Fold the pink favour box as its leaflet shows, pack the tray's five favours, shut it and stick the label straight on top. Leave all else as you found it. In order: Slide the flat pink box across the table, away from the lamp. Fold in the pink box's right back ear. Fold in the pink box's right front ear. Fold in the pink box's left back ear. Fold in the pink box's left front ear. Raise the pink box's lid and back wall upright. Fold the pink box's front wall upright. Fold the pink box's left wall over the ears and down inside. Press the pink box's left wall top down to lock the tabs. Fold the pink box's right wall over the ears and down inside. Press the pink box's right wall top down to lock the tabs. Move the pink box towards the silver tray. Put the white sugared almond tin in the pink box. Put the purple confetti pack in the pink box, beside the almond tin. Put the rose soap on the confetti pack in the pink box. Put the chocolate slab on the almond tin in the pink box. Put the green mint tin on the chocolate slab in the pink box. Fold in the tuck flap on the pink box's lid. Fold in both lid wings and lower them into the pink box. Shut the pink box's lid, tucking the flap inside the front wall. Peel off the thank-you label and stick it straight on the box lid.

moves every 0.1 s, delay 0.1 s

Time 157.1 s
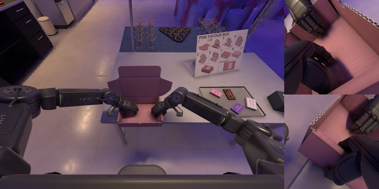C553 R526656324515599499401515503020t514532601i518564605m503566605r490574602l477572593e596601276 L481658328500600500400500490044t513490605i518433605m504433605r490432602l477431592e404576294 E500553

Rt502522491m500494499r500496500
Rt502523490m500495499r500496500
Rt498504501i500494501m500494501r500494500l497504499 Lm499494502
Rt502519493i501494501m500494502r499491501l495497501
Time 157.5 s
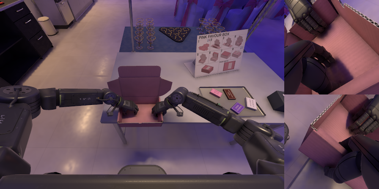C553 R526656324515599499401515503013t513534603i518559605m503561604r490569602l477573592e596601276 L481658328500600500400500490045t513490605i518433605m503433605r490432602l477431592e404576294 E500553

Rt502522491r498490500l495496501 Lt499501500
Ri500496500m500498501r499490500l498494501
Rm500498499r500490499l500496501
Ri500494500m500497499r501490499l501495500
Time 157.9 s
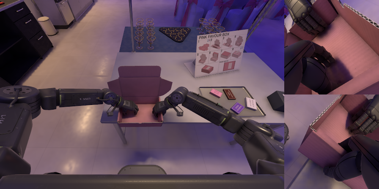C553 R526656324515599499401515503013t513534604i519559607m503560607r488559603l472568594e596601276 L481658328500600500400500490045t512490605i518433605m503433605r490432602l477431592e404576294 E500553

Rr501489498 Lt500501500m500494502
Rr501491498
Lm500494502
Rm500498500l502495500
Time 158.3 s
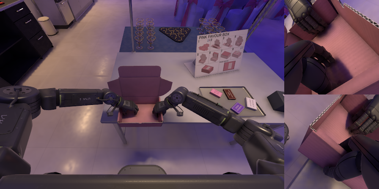C553 R526656324515599499401515502011t513533604i519556607m503558606r488556603l473563594e596601276 L481658328500600500400500490045t513490604i518433605m503433605r490432602l477431592e404576294 E500553

Ri500496500m500497500
Ri500495500
Rl501497499
hold
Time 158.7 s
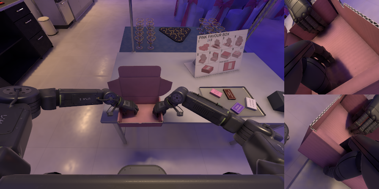C553 R526656324515599499401515502010t513533604i519555608m503556606r488555603l475559594e596601276 L481658328500600500400500490045t513490604i518433605m503432605r490432602l477431592e404576294 E500553

Rm500499500l501498499 Lm500493502
Lt500500501
R497501500500500502500
R497501500500500504500
R498500500500500506500 Lt500501500
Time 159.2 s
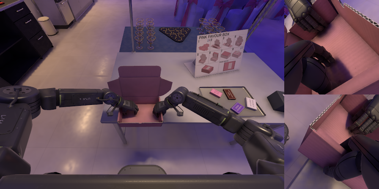C553 R527656324513599499401513502008t513534604i519554608m503556607r488555603l477556592e596601275 L481658328500600500400500490044t513489605i518433605m504432605r490432602l477431592e404576294 E500553

R498499499500500507500i500496499m500498500l500498499 Lm499494502
R499499499501500507500
R499498499501500507500i500495499m500498500
R498498499500500506500m500497500
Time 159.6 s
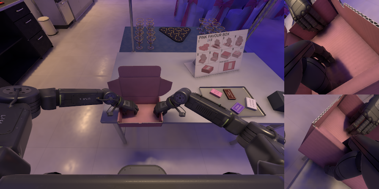C553 R527655324507600500400507502006t513536603i520553607m503555607r488554603l477554592e597601274 L481658328500600500400500490044t513489604i518433605m503432605r490432602l477431592e404576294 E500553

R497498499500500504500i500495499
Rm500497500r501495498l501500501 Lt499500500
hold
hold
Ri498496498m500494497r501492499l500499499
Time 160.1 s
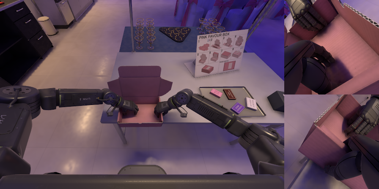C553 R527655323503600500400503502005t513536603i520553607m503554608r489554603l477555592e598601272 L481658327500600500400500490045t513489604i518433605m503432605r490432602l477431592e404576293 E500553

R497499500i497492497m501487494r502488495 Lm499493503
Rm501488495 Li500500501
Rm501490496
Rt503522489i500494499r501491496 Lt500499500
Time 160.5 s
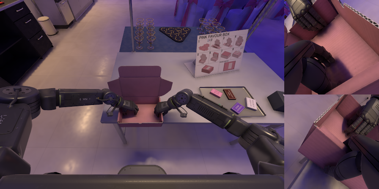C553 R527655323503600500400503502004t513534604i518551606m503551606r489551602l477554591e599601272 L481658327501600500400501490044t512489604i517433606m503432605r490432602l477431592e404576293 E500553

hold
hold
Li500500499
Lt500500501
hold
